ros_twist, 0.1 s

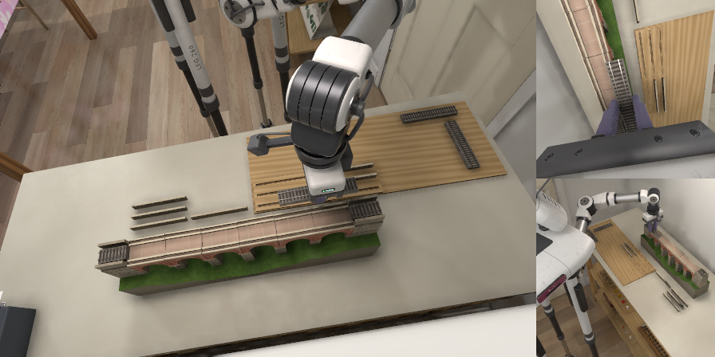R 751 -154 200, 0 0 -100, -92 40 0, 25. Base. Camera 932 -302 670, -46 16 -87, 52 85 -12

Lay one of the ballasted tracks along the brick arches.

twist: {linear: {x: 0.065, y: -0.102, z: -0.038}, angular: {x: 0.00, y: 0.00, z: 0.00}}
gripper: {position: 0.021}
cmd_vel: {linear: {x: 0.000, y: 0.000}, angular: {z: 0.00}}
